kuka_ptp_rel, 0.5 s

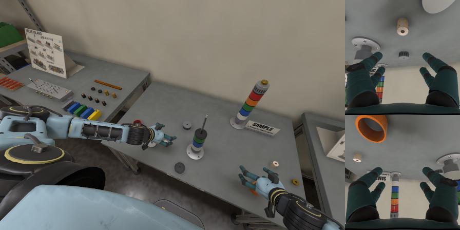R joints 43 79 -92 133 -3 -41 -12, 400 -218 132, 66 23 -72, -33 94 0, 80, tips 19 -48 131, 19 48 131, -19 48 131, -19 -48 131. L joints 36 71 -82 122 8 -34 -27, 434 205 105, 61 -29 -73, 43 90 0, 81, tips 18 48 131, 19 -48 131, -19 -48 131, -19 48 131. Torso joints 755. Base. Camera 122 31 710, 57 26 -78, 41 -91 0

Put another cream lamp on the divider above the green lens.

R: PTP_REL {A1 -3.52, A2 4.46, A3 0.51, A4 -4.18, A5 -7.46, A6 4.87, A7 9.11}
L: GRIP(80.0)
